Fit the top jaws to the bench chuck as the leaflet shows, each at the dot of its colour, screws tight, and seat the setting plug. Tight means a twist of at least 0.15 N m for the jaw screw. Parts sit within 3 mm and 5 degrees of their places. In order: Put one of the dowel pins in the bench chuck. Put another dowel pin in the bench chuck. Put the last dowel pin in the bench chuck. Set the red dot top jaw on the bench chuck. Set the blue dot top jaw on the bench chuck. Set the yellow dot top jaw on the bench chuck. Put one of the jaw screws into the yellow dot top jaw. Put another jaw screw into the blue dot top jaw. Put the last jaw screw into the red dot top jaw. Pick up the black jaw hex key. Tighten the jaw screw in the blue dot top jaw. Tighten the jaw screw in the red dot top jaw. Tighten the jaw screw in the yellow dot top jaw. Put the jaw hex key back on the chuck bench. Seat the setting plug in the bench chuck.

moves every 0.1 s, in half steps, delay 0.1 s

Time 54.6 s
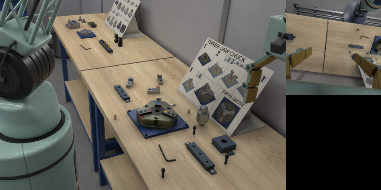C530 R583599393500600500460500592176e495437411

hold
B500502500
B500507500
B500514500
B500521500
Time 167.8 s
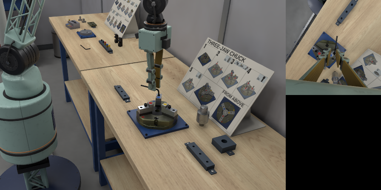C530 R520645524505600496557500582022e429483546

R511530499498500496478
R504522498499500498500
R502512499
hold
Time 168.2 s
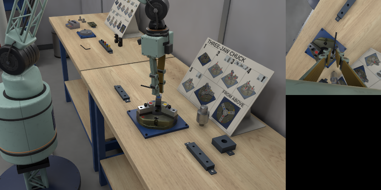C530 R521650524506600495556500583009e432485545

hold
hold
hold
hold
R501500502501516502500
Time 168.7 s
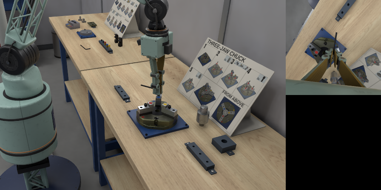C530 R521650524506600495556500583005e432484545

R503500501505532504500
R504500503505540506500
R503500501506540503500
R501500502503540501500
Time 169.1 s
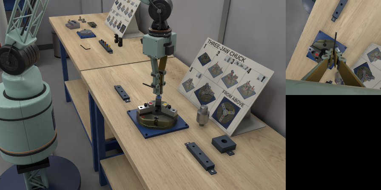C530 R522650524501600498573501569005e436486544

R503500501503540501500
R503500501504542503500
R503500501503540501500
R501500502502526499500
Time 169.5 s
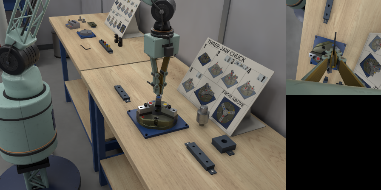C530 R522650524499600500589500546005e437487543

R501500502500512500500
hold
hold
R501500502500490500500
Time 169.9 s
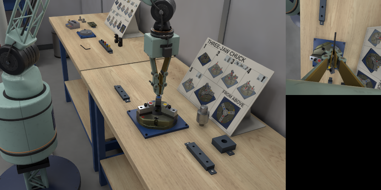C530 R522650524500600500592500540005e436487543

R500500500500478500500
R500496500500482500500
R500490500500492500500
R501484502
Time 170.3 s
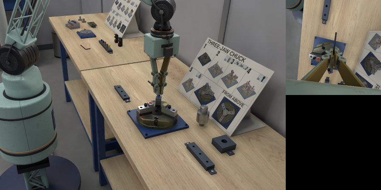C530 R522650524500600500587500549005e436486544

R500482500500500500500
R493482490500508500500
R484484477500518500500
R475490466500530500500
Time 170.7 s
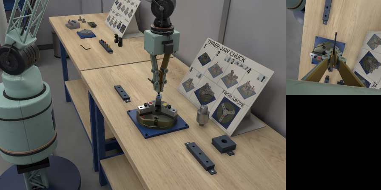C530 R521646523500600500589500546005e433485543

R472496458501536502500
R471498457501538502500
R470498455498538501500
R468500456498538501500
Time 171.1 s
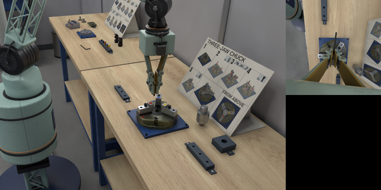C530 R516645514500600501598499522005e429484539

R469502458498538501500
R473504462498532501500
R481506472498524501500
R489508483499514503500
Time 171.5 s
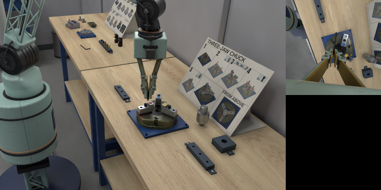C530 R510645506501600501600499497005e426483536

hold
R500502500
R501502502498500501500
hold
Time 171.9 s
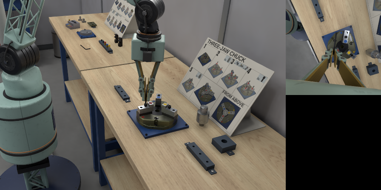C530 R509646505500600501600500493005e427483536

hold
hold
R499502498
R499504498502502499500
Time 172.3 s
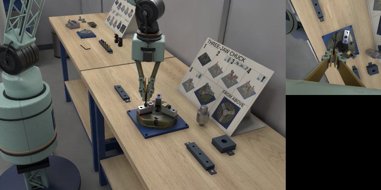C530 R509647505500600500600500493005e427483536

R499506498502504499500
R500508500502504499500
R500508500500506500500
R500506500500508500500
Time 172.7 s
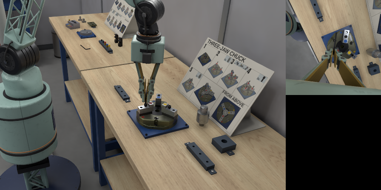C530 R509648505500600501599500489005e428484535

R500506500500508500500
R500504500500508500500
hold
hold
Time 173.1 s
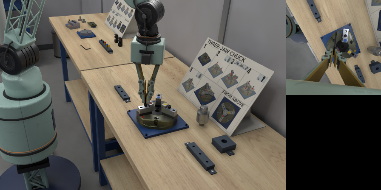C530 R509649505500600501599500484005e428484535

R500502500500500500518
hold
hold
hold
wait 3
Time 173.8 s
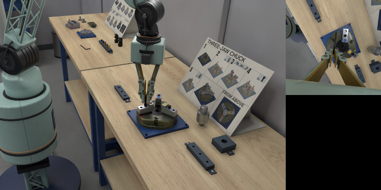C530 R509649505500600501599500484019e428484535

hold
R499498494
R496500466
R489500440
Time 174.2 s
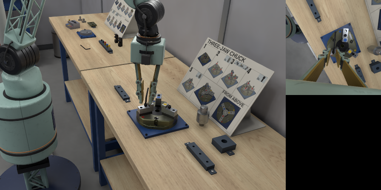C530 R508649502500600500599500484024e428484534

R480500445
R472498472500500500476
R460498505
R454500529496500500500
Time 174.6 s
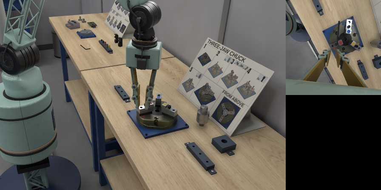C530 R503649495500600502599500484012e425483531

R464500564
R488500590
R534500591
R575500567
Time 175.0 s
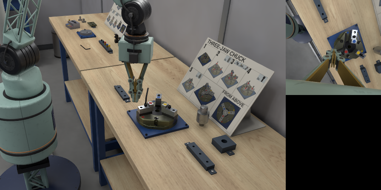C530 R500649511501600499599499484000e422481539

R600502518504498503500
R598502472
R570502427
R531500403
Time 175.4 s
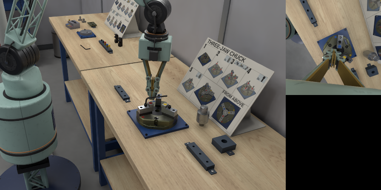C530 R519649508498600500599502485000e435487536

R478500401
R434500421
R405500466
R398498512496498497500
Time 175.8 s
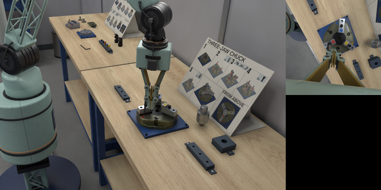C530 R508649492500600502599500485000e429486529

R422498563
R458498592
R512500600
R555500584
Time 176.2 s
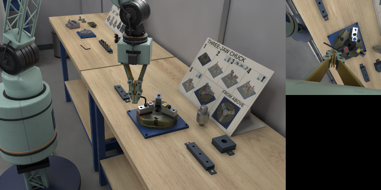C530 R499649508502600499599498486000e420480538

R591500545
R601502499504498503500
R586504448
R557502414
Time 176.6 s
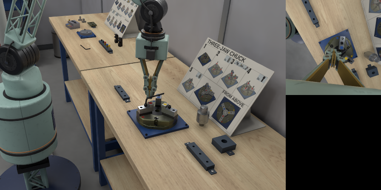C530 R517649510499600499599501486000e434486538

R505500401
R459500409
R419500443
R400500485
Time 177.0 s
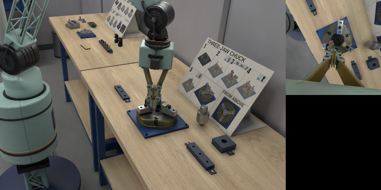C530 R511649493500600502599501486000e431487529

R408498539
R435498579496498502500
R485500600
R530500597
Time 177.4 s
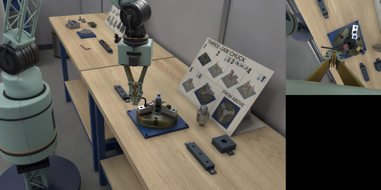C530 R498649505502600499599498487000e420480537

R575500567
R600500527
R599502473
R578504432
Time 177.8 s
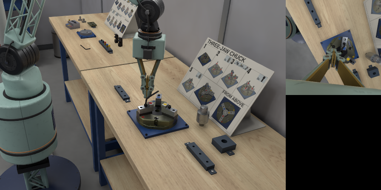C530 R515649512499600499599501487000e432485539

R531502405
R484502400
R435498423500498496500
R409498459
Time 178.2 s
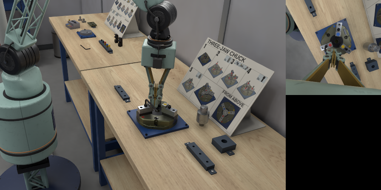C530 R514649494499600502599501488000e433487529

R401500513
R417498557
R459498591
R504498602497498504500
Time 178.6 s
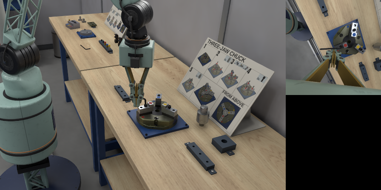C530 R498649502502600500599498488000e420481535

R555502584
R588502551
R601502499
R592502456
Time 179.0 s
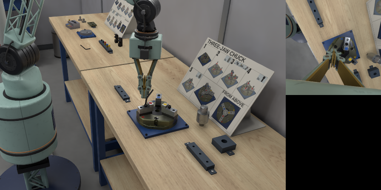C530 R512649513499600498599500489000e430484540

R556502417
R513502399
R459500409
R422500437500498496500
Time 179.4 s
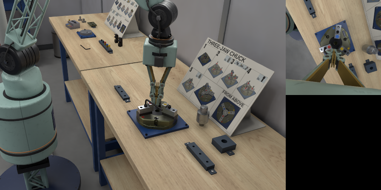C530 R516649495499600501599501489000e434488530

R400498486
R406498531
R436500576
R474500597
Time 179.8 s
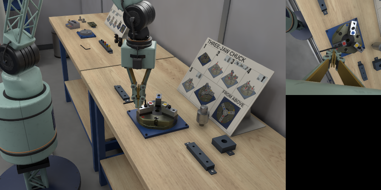C530 R498649500502600501599498490000e421481534

R513500590
R535498567
R543500539
R533500521
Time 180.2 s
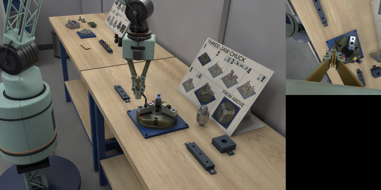C530 R503649514500600499599500490000e423481541

R517502507
R508502503
hold
hold
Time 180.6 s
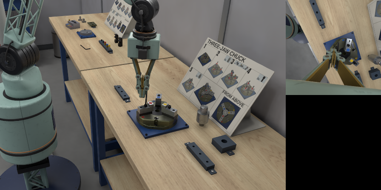C530 R505649515500600500599500490000e425482541

R496482493500500500522
R492462484
R500464475496498500500
R516486469492498502500
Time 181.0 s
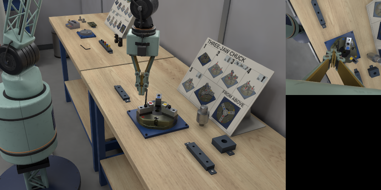C530 R504643512501600499600499490007e421480541

R525512466488498504500
R523524466488498502500
R515530476
R505530488496500500478
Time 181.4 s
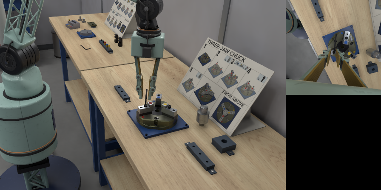C530 R509647506499600493600501492022e427483539

R500522496
R502514499
hold
hold
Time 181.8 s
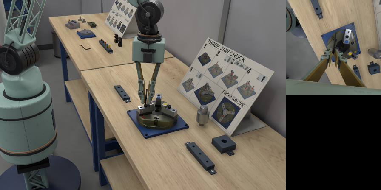C530 R509650505499600492600501492005e429484538

R500500500
hold
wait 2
R502500499504516498500
R502500499505532497500
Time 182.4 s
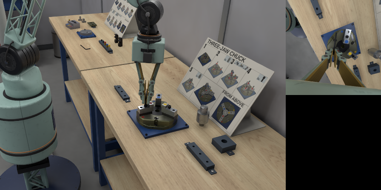C530 R509650505499600492600500491005e429484538

R504500498508538498500
R504500498504540498500
R504500498502540499500
R502500499503542496500
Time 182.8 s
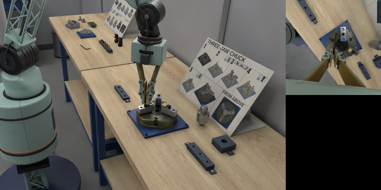C530 R509650505499600498593501464005e430485536

R502500499504542498500
R502500499502540499500
R502500499500526500500
hold
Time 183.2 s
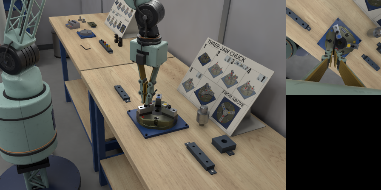C530 R509650504500600500581500441005e429484535

hold
R500500500501490502500
R500498500501478502500
R500494500501480502500
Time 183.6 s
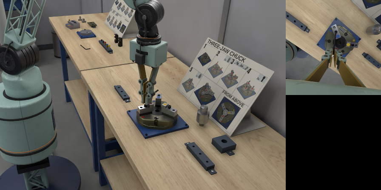C530 R509650504500600500583500444005e429485535

R500490500
R500486500
R503482501
R515482499499492498500
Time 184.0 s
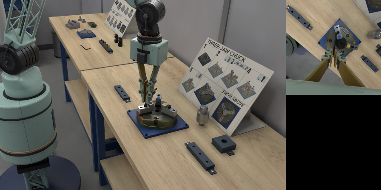C530 R509648504500600501586500449005e428484535

R532484497500482500500
R554490495499470503500
R569498493500464500500
R575502492500460500500
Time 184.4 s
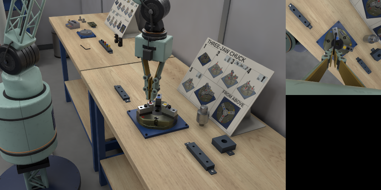C530 R517645504499600500593501463005e433486535

R572502492501462497500
R560504494500468496500
R543508496500476496500
R523508497
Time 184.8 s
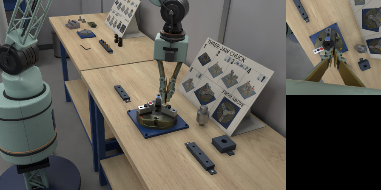C530 R531645502499600500599501488005e442492533

R508506498499496498500
R500502500
hold
hold
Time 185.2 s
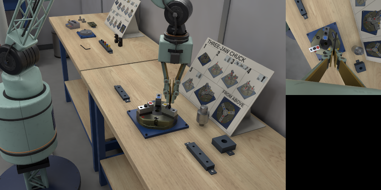C530 R533647502500600500600500491005e443492533

hold
hold
R500502500
R498504501497502499500
R498506501497504499500
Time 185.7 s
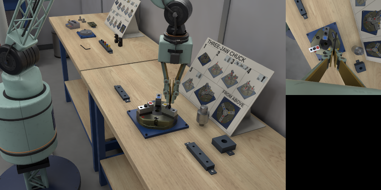C530 R533647502500600500600500491005e443492533

R500506500500504500500
R502506499500506500500
R502506499500508500500
R500506500500508500500
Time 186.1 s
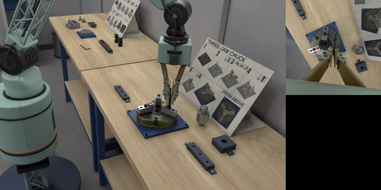C530 R533648502500600499599500486005e444492533

R500506500500508500500
hold
hold
hold
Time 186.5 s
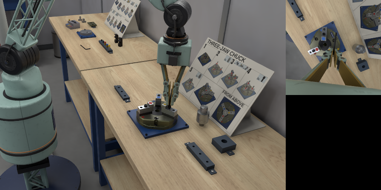C530 R533649502500600499598500483005e444492533

R500500500500500500518
hold
hold
hold
hold
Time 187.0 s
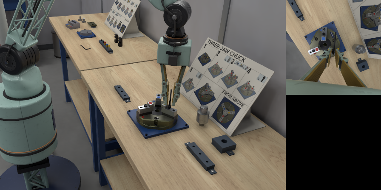C530 R533649502500600499598500483024e444492533

hold
R497500481
R491500448
R483502437
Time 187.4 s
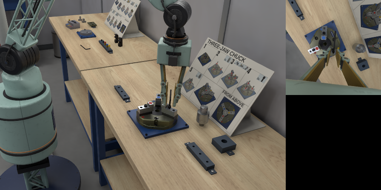C530 R532649498500600499599500483024e444493531

R475502457
R466500491500500500476
R454498515500500500500
R457498547
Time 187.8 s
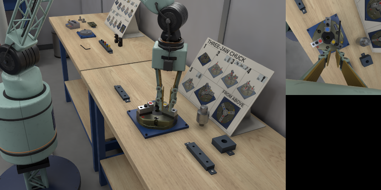C530 R525649493500600500598500483010e440491529

R475500581
R515500594
R558500580
R591502541
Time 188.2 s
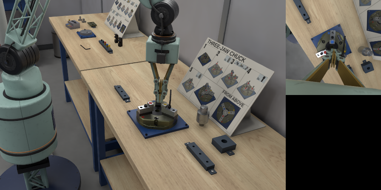C530 R527649510501600499598499483000e439489537

R602502492504498503500
R584502445
R552502410
R501502398
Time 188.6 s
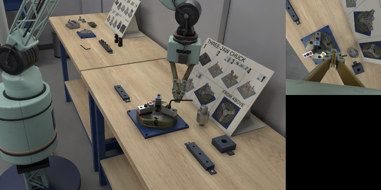C530 R543649502498600500599502484000e452498532

R452500408
R418498446
R399498492
R409498541
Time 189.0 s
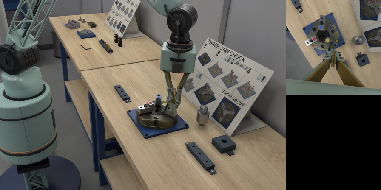C530 R529649490500600502599500483000e443493526

R438498580496498500500
R488498599
R537500596
R576502564
